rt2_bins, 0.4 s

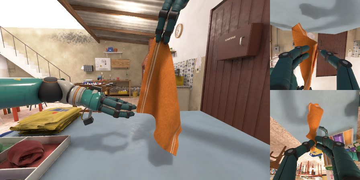R 486 -99 378, 17 30 -94, -90 43 -3, 0, tips 0 -9 144, 12 8 145, -12 8 146. L 515 -2 168, 12 -95 -28, 99 13 0, 30, tips 0 24 146, 12 -23 147, -12 -24 146. Base. Head -3 9. Camera 201 -5 275, 99 -5 -15, -5 -100 0

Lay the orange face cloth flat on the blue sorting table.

0 128 128 128 128 128 128 254 128 128 128 128 128 128 128 128 128 129 110 124 128 128 128 194 128 128 128 128 128 128 128 128 128 128 128 128 128 128
